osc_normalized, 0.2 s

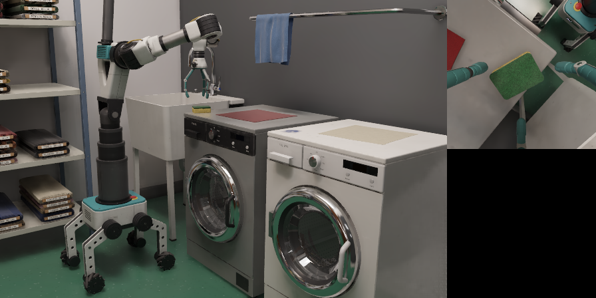R 458 -158 942, -1 0 -100, -11 99 0, 112, tips 0 -62 199, 54 31 199, -54 31 199. Base. Camera -953 -2277 1242, 58 78 -23, 80 -60 0

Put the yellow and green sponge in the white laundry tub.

[-0.001, 0.003, -0.169, -0.002, -0.009, 0.001, -0.28, 0.000, 0.000, 0.000, 0.000, 0.000, 0.000, 0.000, 0.000, 0.000, 0.000, 0.000, 0.000]
